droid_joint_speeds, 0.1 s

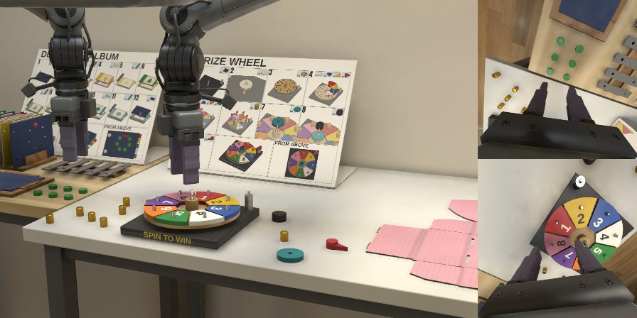R joints 77 1 -112 100 -70 -17 52, 312 37 87, 0 0 -100, -69 -72 0, 66. L joints 85 60 -121 118 -59 -19 64, 341 307 95, 0 0 -100, 99 17 0, 38. Torso joints 596. Base. Camera -765 -542 421, 89 39 -24, 40 -92 -1

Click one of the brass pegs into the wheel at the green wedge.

[0.20, 0.48, -0.20, 0.41, 0.23, -0.01, -1.08, 0.30, -0.29, 0.02, -0.22, 0.69, 0.11, -0.72, 0.47, 0.69, 0.008, 0.000, 0.000, 0.00]
